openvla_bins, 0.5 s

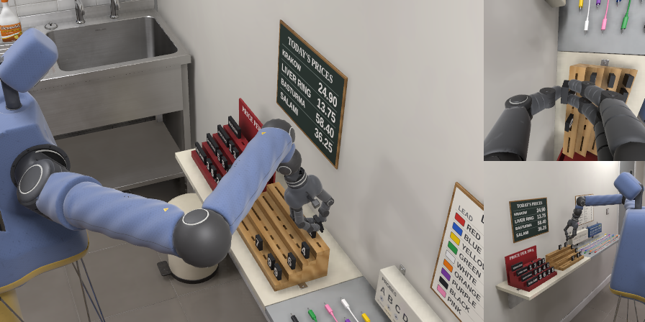R 219 170 1918, 38 65 66, -84 54 -5, 7, tips 0 -14 176, 15 16 177, -15 16 177. Base. Camera 1449, 1 -82 -58

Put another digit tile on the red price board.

94 68 180 128 128 129 0 128 128 128 128 128 128 128 128 128 128 128 128
